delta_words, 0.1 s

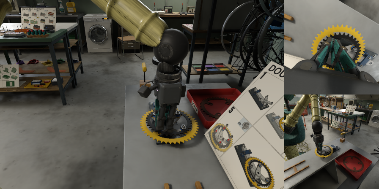R 68 347 450, -1 100 1, -18 -1 98, 8. Base. Camera 1312, 0 48 87, 100 0 0

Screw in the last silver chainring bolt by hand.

R down 1 near 8 tipnear 1 cw 28 tipright 1 close 2 B500500500
